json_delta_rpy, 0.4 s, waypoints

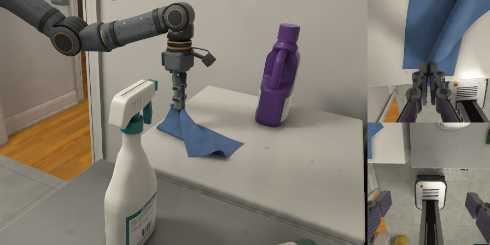R 606 34 359, 0 0 -100, 0 -100 0, 106. L 630 362 75, 9 -3 -100, -4 -100 2, 2. Camera 988 -409 432, -36 82 -44, 90 43 7

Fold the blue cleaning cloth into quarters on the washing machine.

{"right": {"position": {"x": -0.3, "y": 0.4, "z": 0.0}}, "left": {"position": {"x": 1.6, "y": 32.6, "z": -34.3}, "rotation": {"roll": 1.3, "pitch": -0.2, "yaw": -9.7}, "grip": 0.00}}
